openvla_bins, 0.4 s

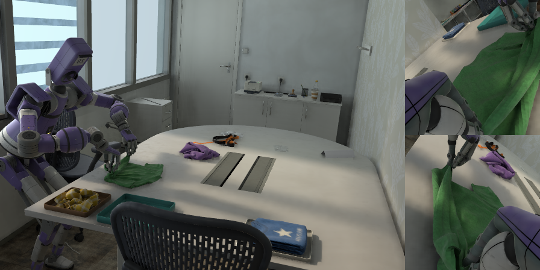R -466 170 2067, -6 96 26, 67 -15 73, 0, tips 9 40 124, 19 49 125, 3 54 127, -13 47 122. L -419 104 2322, 3 99 16, -68 -9 73, 0, tips 17 -40 126, 19 -53 126, 5 -49 127, -12 -47 122. Base. Camera 782, 6 -96 -26

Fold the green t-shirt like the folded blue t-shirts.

128 128 128 128 128 128 0 128 128 128 128 128 128 128 128 128 128 128 128 128 128 128 128 128 128 87 125 167 136 129 99 133 127 105 131 127 110 128 128 128 128
